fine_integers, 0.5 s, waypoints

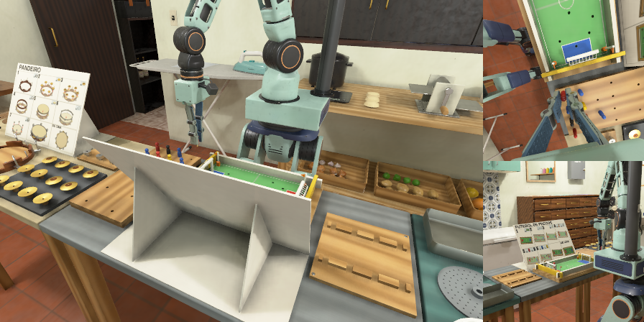R 321 -174 935, 1 0 -100, 100 -1 1, 13. Base. Camera 960 274 1296, -79 -36 -50, -42 91 1
32077,-17403,93488,22254,22076,70,1263,0,0,0

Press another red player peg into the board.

34212,2793,93771,22288,22108,96,0,-3,21,-1
